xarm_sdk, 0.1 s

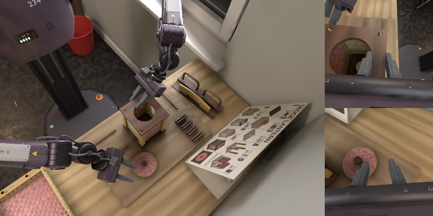R 623 -7 85, 56 43 -70, 61 -79 0, 39. L 438 159 183, 0 -70 -71, -100 0 0, 26. Base. Camera 786 -74 943, -31 34 -89, 64 76 7
right.set_servo_cartesian([622.6, -7.0, 84.6, 179.9, -45.2, 37.7])
right.set_gripper_position(302)
left.set_servo_cartesian([438.1, 158.7, 182.5, 180.0, -44.6, -90.2])
left.set_gripper_position(201)
base.move(0.0, 0.0, 0.0)

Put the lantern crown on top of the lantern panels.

right.set_servo_cartesian([622.4, -6.9, 84.8, 179.9, -45.2, 37.7])
left.set_servo_cartesian([437.8, 159.0, 181.3, 180.0, -44.6, -90.3])
left.set_gripper_position(324)
